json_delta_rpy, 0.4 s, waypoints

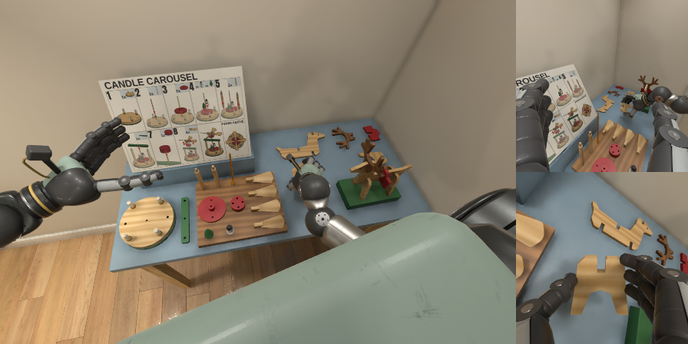R 476 -336 101, 62 -31 -72, 16 -85 50, 59, tips 0 -41 144, 23 31 146, 0 36 146, -23 37 146. L 477 95 414, 36 -93 -7, -93 -36 -5, 126, tips 0 76 145, 23 -74 147, 0 -74 147, -23 -74 147. Base. Camera 119 -28 777, 51 -20 -83, -37 -93 0

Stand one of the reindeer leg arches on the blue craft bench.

{"right": {"position": {"x": 27.1, "y": -7.6, "z": 2.2}, "rotation": {"roll": 8.9, "pitch": -25.3, "yaw": -4.3}, "grip": 0.35, "thumb": {"thumb_x": 0.0, "thumb_y": 31.4, "thumb_z": -7.2}, "index": {"index_x": 0.0, "index_y": -11.3, "index_z": -2.2}, "middle": {"middle_x": 0.0, "middle_y": -18.6, "middle_z": -3.3}, "ring": {"ring_x": 0.0, "ring_y": -21.3, "ring_z": -4.1}}, "left": {"position": {"x": -0.7, "y": 1.9, "z": -0.1}, "rotation": {"roll": -0.1, "pitch": 0.0, "yaw": 0.0}}}
